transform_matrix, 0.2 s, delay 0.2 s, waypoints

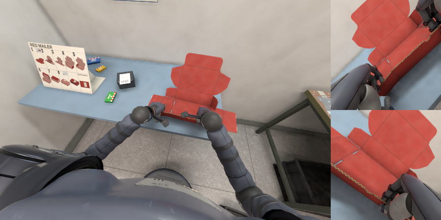R 469 -87 856, 5 0 -100, 100 -3 5, 0, tips 14 35 124, 20 47 123, 5 48 124, -10 45 120, -28 49 109. L 452 128 851, 14 -3 -99, -97 22 -14, 19, tips 17 -24 106, 17 -71 108, 6 -44 74, -10 -40 66, -22 -39 60. Base. Camera 118 17 1406, 56 14 -82, 24 -97 0
right matrix: 0.028 0.999 0.047 0.469 1.000 -0.028 0.002 -0.087 0.003 0.047 -0.999 0.856; gripper: 0.000; thumb: 0.014 0.035 0.124; index: 0.020 0.047 0.123; middle: 0.005 0.048 0.124; ring: -0.010 0.045 0.120; little: -0.028 0.049 0.109
left matrix: -0.219 -0.966 0.136 0.452 -0.976 0.216 -0.032 0.128 0.002 -0.140 -0.990 0.851; gripper: 0.019; thumb: 0.017 -0.024 0.106; index: 0.017 -0.071 0.108; middle: 0.006 -0.044 0.074; ring: -0.010 -0.040 0.066; little: -0.022 -0.039 0.060
base: 0.000 0.000 0.000

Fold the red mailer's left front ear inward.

right matrix: 0.043 0.998 0.037 0.470 0.999 -0.043 0.001 -0.087 0.003 0.037 -0.999 0.851; thumb: 0.017 0.068 0.109; index: 0.019 0.030 0.113; middle: 0.005 0.047 0.123; ring: -0.011 0.041 0.117
left matrix: -0.285 -0.937 0.204 0.464 -0.959 0.277 -0.067 0.125 0.006 -0.215 -0.977 0.852; thumb: 0.017 -0.023 0.106; index: 0.017 -0.070 0.107; middle: 0.006 -0.044 0.075; ring: -0.010 -0.040 0.067; little: -0.021 -0.039 0.060
